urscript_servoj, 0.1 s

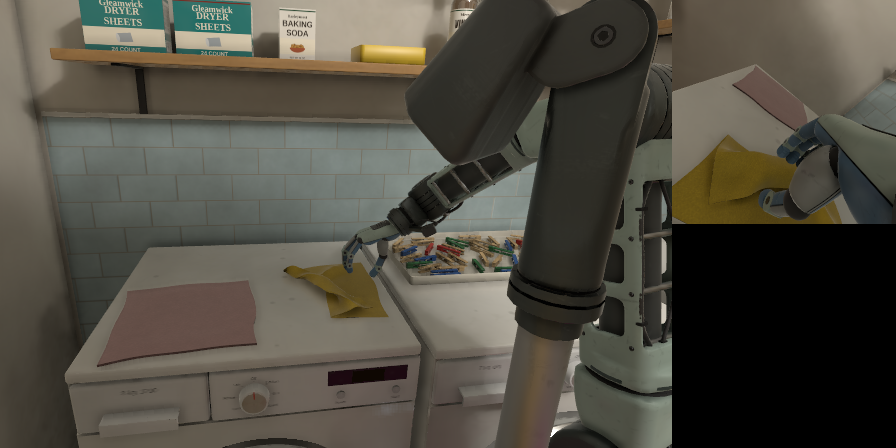R joints -18 7 -5 118 61 60 -107, 697 184 924, -4 24 -97, 7 97 24, 39, tips 13 16 104, 17 66 105, 3 68 105, -11 69 102, -23 70 92. Camera -96 398 1294, 93 -18 -31, -18 -98 3
servoj([-0.3173, 0.1160, -0.0930, 2.0509, 1.0719, 1.0475, -1.8731])
rq_move(133)
set_thumb([0.013, 0.016, 0.104])
set_index([0.017, 0.066, 0.105])
set_middle([0.003, 0.068, 0.105])
set_ring([-0.011, 0.069, 0.102])
set_little([-0.023, 0.070, 0.092])

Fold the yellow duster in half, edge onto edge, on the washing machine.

servoj([-0.2913, 0.2052, -0.0709, 1.9735, 1.0172, 1.2500, -2.0537])
rq_move(123)
set_thumb([0.013, 0.012, 0.104])
set_middle([0.003, 0.067, 0.105])
set_ring([-0.011, 0.068, 0.102])
set_little([-0.023, 0.068, 0.092])
